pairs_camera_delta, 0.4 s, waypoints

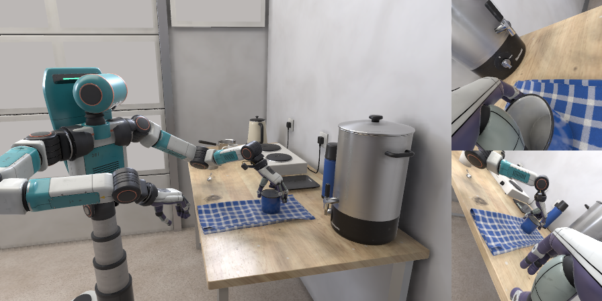R -161 209 902, 20 88 44, 68 -45 58, 30, tips 15 25 122, 21 70 123, 4 70 123, -13 70 119, -28 72 108. L 198 202 1229, 2 96 28, -86 -13 49, 93, tips 15 10 122, 24 -104 119, 7 -105 123, -8 -31 75, -18 -31 65. Camera 1478, -2 -96 -28

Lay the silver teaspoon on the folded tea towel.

R: position x=-1 y=+0 z=+0 rotation rx=+0.0 ry=+0.1 rz=+0.0 thumb thumb_x=+0 thumb_y=-1 thumb_z=+0 index index_x=+0 index_y=+1 index_z=+0 middle middle_x=+0 middle_y=+0 middle_z=+0 ring ring_x=+0 ring_y=+0 ring_z=+1 little little_x=+0 little_y=+0 little_z=+0 | L: position x=-2 y=+0 z=-1 thumb thumb_x=+0 thumb_y=+1 thumb_z=+0 index index_x=+0 index_y=+0 index_z=+0 middle middle_x=+0 middle_y=+0 middle_z=+0 ring ring_x=+0 ring_y=-1 ring_z=+2 little little_x=+0 little_y=-1 little_z=+5
